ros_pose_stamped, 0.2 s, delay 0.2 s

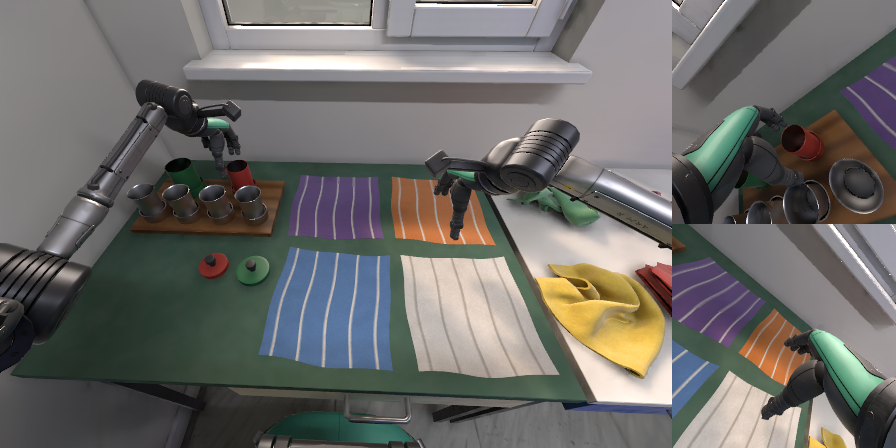R 495 -199 942, 0 0 -100, 100 0 0, 96, tips 15 -12 123, 21 106 124, 4 106 125, -13 107 122, -28 104 102. L 671 295 923, 0 1 -100, -100 -1 0, 77, tips 15 -1 125, 24 -93 125, 6 -93 126, -10 -40 66, -22 -39 59. Base. Camera 130 3 1309, 66 3 -75, 4 -100 0
right_pose: {position: {x: 0.4952, y: -0.1993, z: 0.9424}, orientation: {x: 0.706, y: 0.708, z: 0.000, w: 0.000}}
right_gripper: {position: 0.0960}
right_thumb: {thumb_x: 0.0149, thumb_y: -0.0120, thumb_z: 0.1231}
right_index: {index_x: 0.0211, index_y: 0.1056, index_z: 0.1242}
right_middle: {middle_x: 0.0039, middle_y: 0.1062, middle_z: 0.1253}
right_ring: {ring_x: -0.0126, ring_y: 0.1067, ring_z: 0.1216}
right_little: {little_x: -0.0282, little_y: 0.1044, little_z: 0.1022}
left_pose: {position: {x: 0.6709, y: 0.2955, z: 0.9232}, orientation: {x: -0.709, y: 0.705, z: 0.001, w: 0.003}}
left_gripper: {position: 0.0775}
left_thumb: {thumb_x: 0.0155, thumb_y: -0.0007, thumb_z: 0.1249}
left_index: {index_x: 0.0237, index_y: -0.0931, index_z: 0.1253}
left_middle: {middle_x: 0.0060, middle_y: -0.0933, middle_z: 0.1255}
left_ring: {ring_x: -0.0099, ring_y: -0.0398, ring_z: 0.0659}
left_little: {little_x: -0.0216, little_y: -0.0394, little_z: 0.0593}
base: {forward: 0.0000, left: 0.0000, turn_left: 0.000}

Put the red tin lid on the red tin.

right_pose: {position: {x: 0.4949, y: -0.1992, z: 0.9426}, orientation: {x: 0.707, y: 0.708, z: 0.000, w: 0.001}}
left_pose: {position: {x: 0.5905, y: 0.2985, z: 0.9218}, orientation: {x: -0.706, y: 0.708, z: -0.004, w: 0.001}}
left_gripper: {position: 0.0671}
left_thumb: {thumb_x: 0.0145, thumb_y: -0.0027, thumb_z: 0.1249}
left_index: {index_x: 0.0237, index_y: -0.0867, index_z: 0.1253}
left_middle: {middle_x: 0.0060, middle_y: -0.0874, middle_z: 0.1255}
left_ring: {ring_x: -0.0099, ring_y: -0.0408, ring_z: 0.0659}
left_little: {little_x: -0.0206, little_y: -0.0394, little_z: 0.0593}
base: {forward: -0.0001, left: 0.0000, turn_left: 0.000}
